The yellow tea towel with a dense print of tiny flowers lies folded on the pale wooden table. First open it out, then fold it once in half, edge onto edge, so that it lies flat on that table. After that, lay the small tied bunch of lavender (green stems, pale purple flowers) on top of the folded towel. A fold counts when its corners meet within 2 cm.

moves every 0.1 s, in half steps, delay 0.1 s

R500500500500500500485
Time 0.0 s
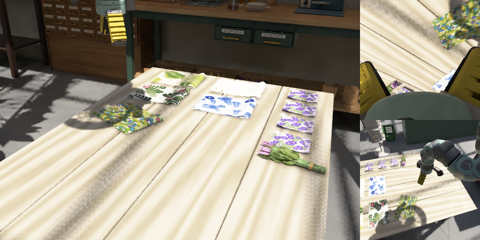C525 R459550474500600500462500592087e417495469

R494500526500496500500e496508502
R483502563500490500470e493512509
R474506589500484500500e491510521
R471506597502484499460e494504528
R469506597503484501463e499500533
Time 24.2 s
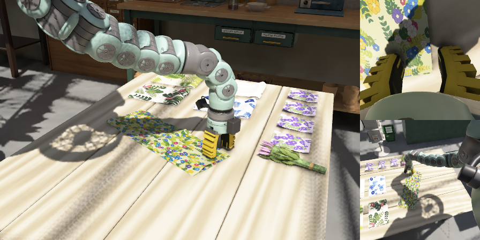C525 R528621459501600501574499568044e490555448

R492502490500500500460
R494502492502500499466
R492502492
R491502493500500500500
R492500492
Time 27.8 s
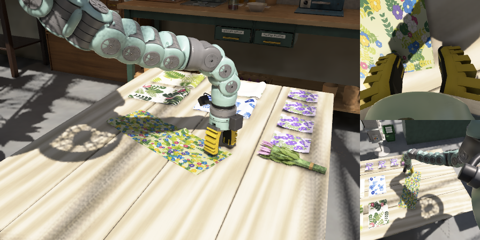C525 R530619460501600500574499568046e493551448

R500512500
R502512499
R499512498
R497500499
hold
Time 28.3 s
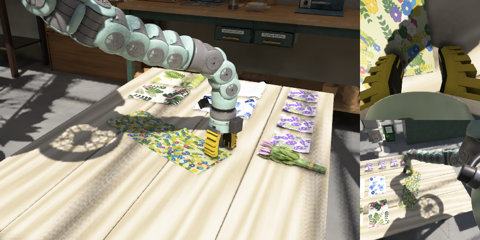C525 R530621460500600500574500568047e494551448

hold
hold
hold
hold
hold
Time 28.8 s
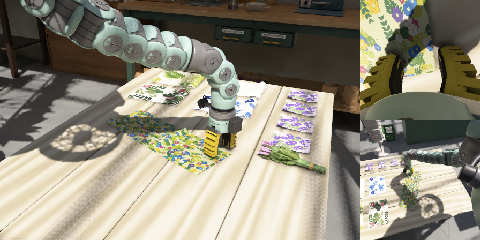C525 R530621460500600500574500568046e494551448

R500502500
R500504500501500502460
R497504497500500500460
R493502494500500500460
R489504494
R491502493
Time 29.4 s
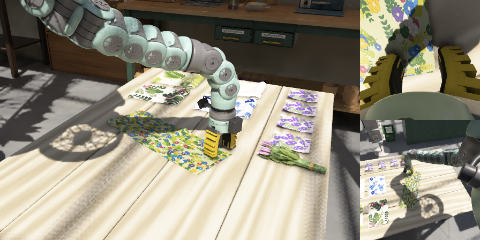C525 R529621459500600500574500568045e493552448

R491502493502500499460
R493504494502500499490
R493504494500500500490
R493502494500500500490
R491502493500500500491
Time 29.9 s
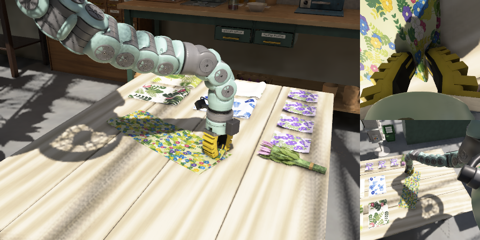C525 R527621457500600500574500568023e489555448

R490502491500500500490
R494502496502500499490
R497500499502500499490
R500498500500500500490
R500498500500500500490
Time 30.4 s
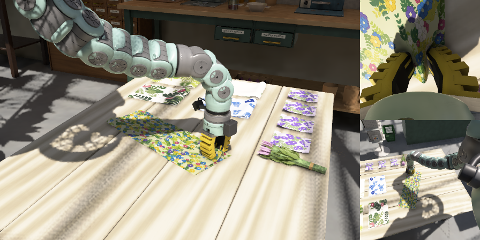C525 R526621456500600501574500568019e487556448

R500498500
hold
hold
R500498500500500500492
R500498500500500500495
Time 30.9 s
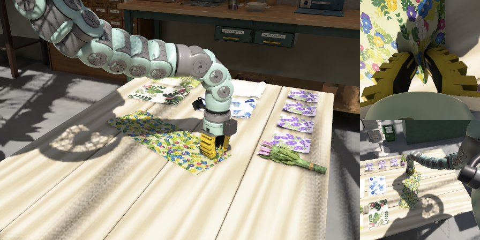C525 R526621456500600501574499568008e487556448

R500500500
hold
hold
hold
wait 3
R495488493499500498500
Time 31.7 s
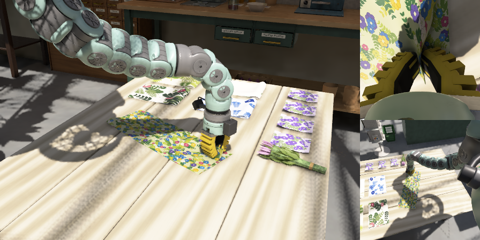C525 R526620456500600501574499568004e487556448

R491476489
R484466483501500497500
R480458478503500497500
R472448468504500494500e456494525
R462444460504500494500e457480526
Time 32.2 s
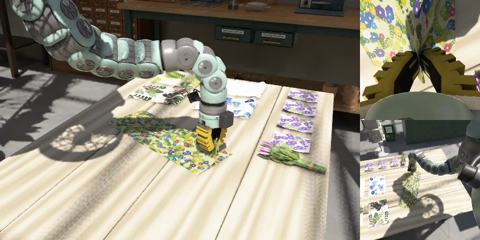C525 R520609451505600504573494568004e478557453

R453450454504500494500e457472526
R449460450506500493500e459478517
R446470447508500492500e463490505
R443476446508500492500e466498497
R457482459504500494495
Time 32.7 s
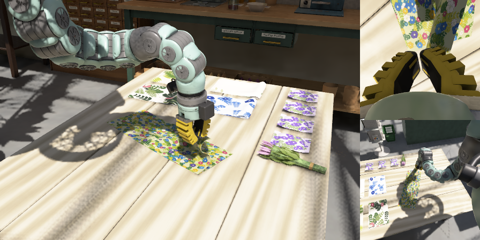C525 R508600440512599511573484567004e467553457

R479492481
hold
hold
R519510520495498504522
R538520540491498510500
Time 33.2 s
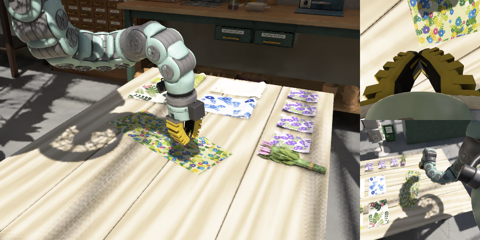C525 R508600440511599509572486568000e467553457

R552524557488496514540
R553522556490496513540e543510495
R553522556491496510533e550512486
R553522556492496508500e552508485
R555522560
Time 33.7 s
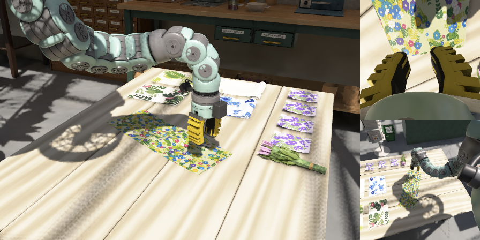C525 R520606452500600500571500571039e479554455

R552522558502496499500
R544526549e550490486
R534526540e545494494
R521516526e526496500
hold
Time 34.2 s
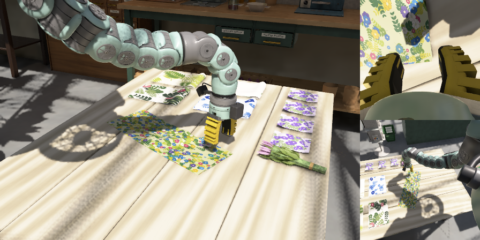C525 R531612462500600499570501572047e491551452

R499500503
hold
R500502500
R502510499e502508499
R500522500e502520499
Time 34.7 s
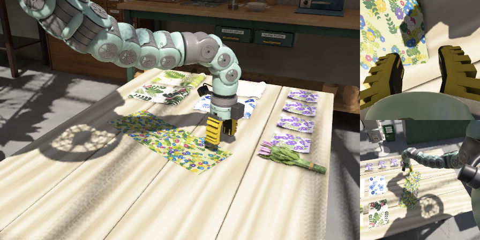C525 R531613463501600500570499572047e491552452

R500528500e500530500
R500522500e500524500
Re500510500
hold
R500500500
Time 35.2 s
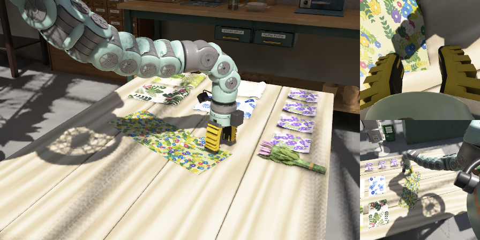C525 R531617463501600500570499572047e491556452

hold
hold
hold
R498504496
R496506495
R495506493
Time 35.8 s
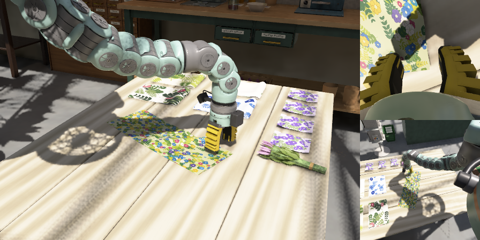C525 R530618462501600500570499572047e490557452

R497506497
R499508498
R500512500
R500512500
R500510500
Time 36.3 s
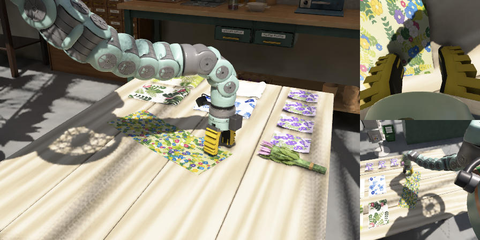C525 R530620462500600500570500572047e490558451

R500510500
R500512500
R500500500
hold
hold
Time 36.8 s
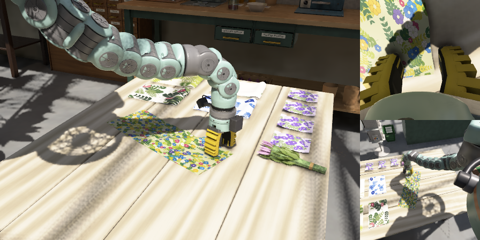C525 R530621461500600500570500572047e491558451

hold
hold
hold
R497502499
R497502497500500500460
R494502496
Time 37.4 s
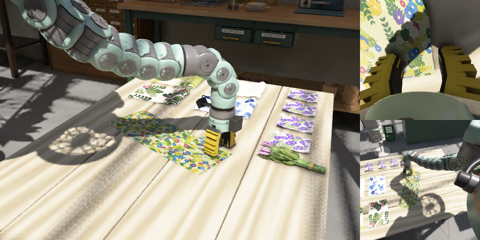C525 R530621461500600500570500572046e490558451

R492502492
R492502490
R489502489
R489504489
R490504491
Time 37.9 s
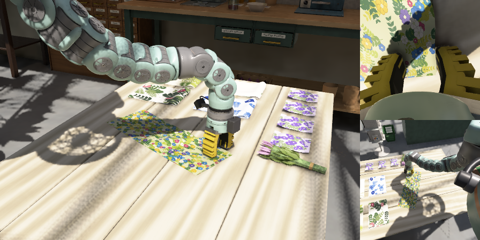C525 R527621459500600500570500572030e487561451

R492502492
R493502494500500500490
R496502495500500500493
R497500497
hold
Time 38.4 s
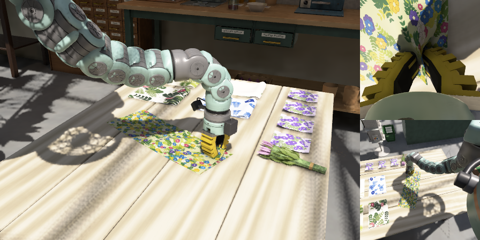C525 R526621458500600500570500572006e485562452

hold
R500498500500500500489
R500496500
hold
hold
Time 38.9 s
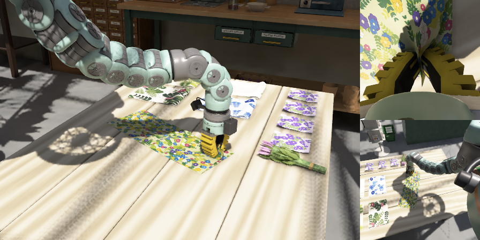C525 R526620458501600500570499572001e485562452

hold
hold
hold
hold
hold
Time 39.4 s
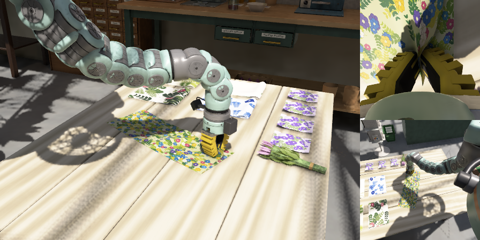C525 R526620458501600500570500572001e485562452

hold
hold
hold
hold
hold
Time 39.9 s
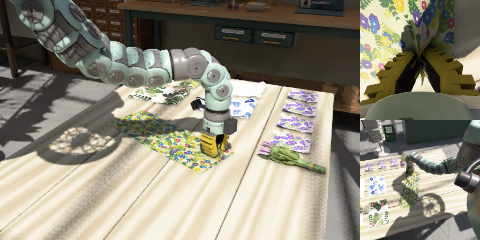C525 R526620458500600500570500572001e485562452

R499498498
R495488493
R491476489502500499500
R487464484503502497500
R484452476503502497500
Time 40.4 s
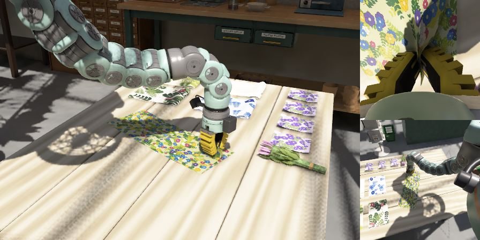C525 R524617456501600501570498571001e482563452

R480444473505500496500e474486511
R478442472505500496500e477480514
R484462483e487484510
R494486492
hold
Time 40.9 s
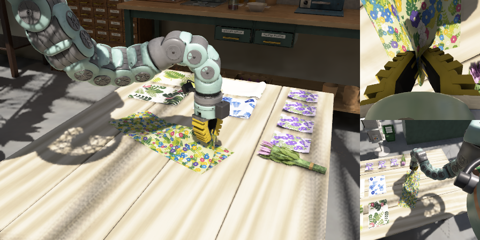C525 R519605451505600505570493571001e477560455

hold
hold
hold
hold
hold
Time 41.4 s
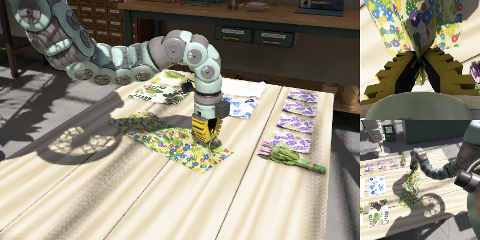C525 R519605451504600505570494571001e477560455

hold
hold
hold
hold
hold
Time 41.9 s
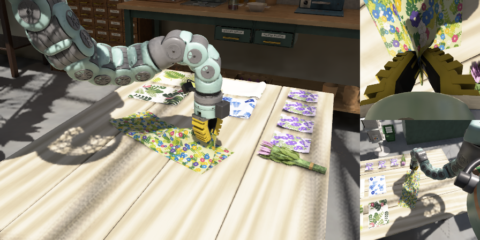C525 R519605451504600505570494571001e477560455

hold
hold
hold
hold
hold
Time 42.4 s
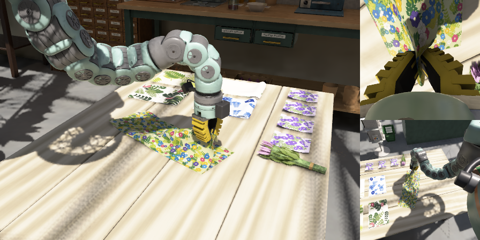C525 R519605451504600505570494571001e477560455

hold
hold
hold
hold
hold
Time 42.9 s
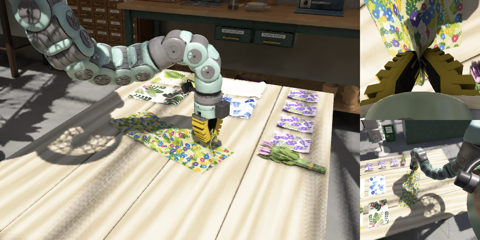C525 R520605451504600505570494571001e477560455

hold
hold
hold
hold
hold
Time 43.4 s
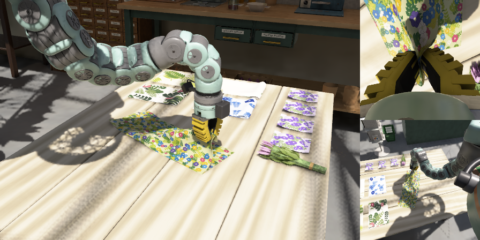C525 R519605451504600505570494571001e477560455

hold
hold
hold
hold
hold
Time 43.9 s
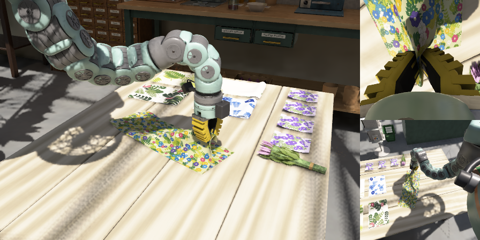C525 R519605451504600505570494571001e477560455

hold
hold
hold
hold
hold
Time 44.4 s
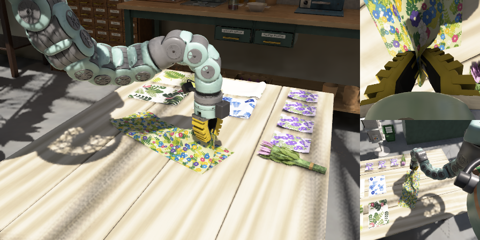C525 R519605451504600505570494571001e477560455

hold
hold
hold
hold
hold
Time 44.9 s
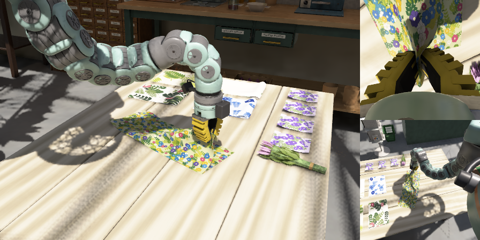C525 R519605451504600505570494571001e477560455

hold
hold
hold
hold
hold
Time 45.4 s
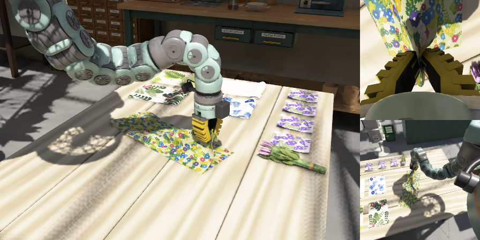C525 R520605451504600505570494571001e477560455

hold
hold
hold
hold
hold
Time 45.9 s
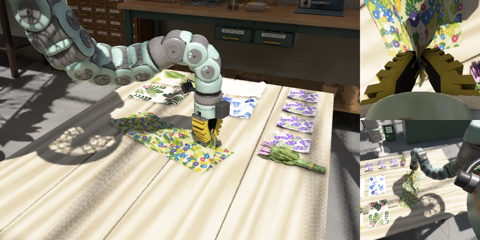C525 R520605451504600505570494571001e477560455

hold
hold
hold
hold
hold
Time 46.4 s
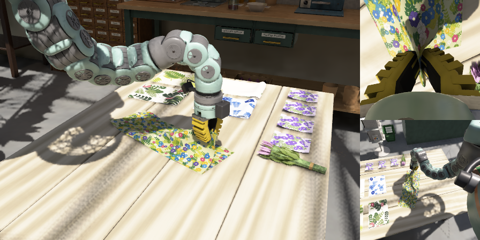C525 R520605451504600505570494571001e477560455

hold
hold
hold
hold
hold
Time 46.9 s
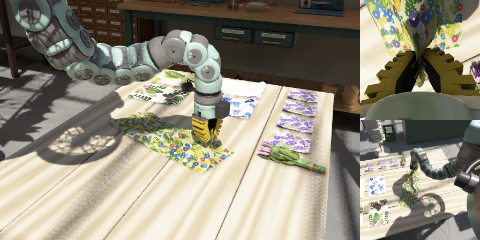C525 R520605451504600505570494571001e477560455

hold
hold
hold
hold
hold
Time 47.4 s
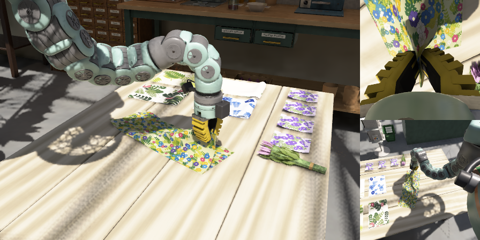C525 R520605451504600505570494571001e477560455

hold
hold
hold
hold
hold
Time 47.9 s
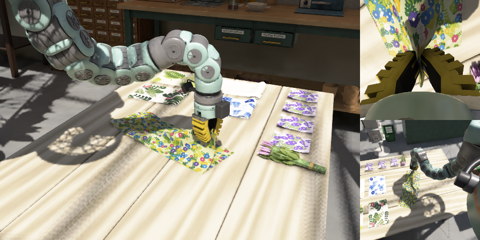C525 R520605451504600505570494571001e477560455

hold
hold
hold
hold
hold
